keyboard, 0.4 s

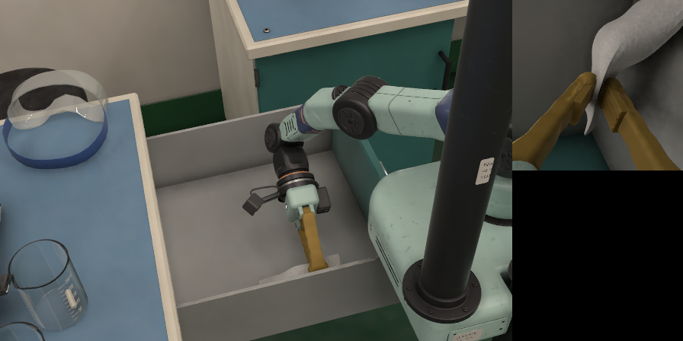R 33 840 618, 18 42 -89, -8 91 41, 5. Camera 889, -5 71 70, 100 7 0

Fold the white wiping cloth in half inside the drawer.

> a2 f9 w9 i2 z2
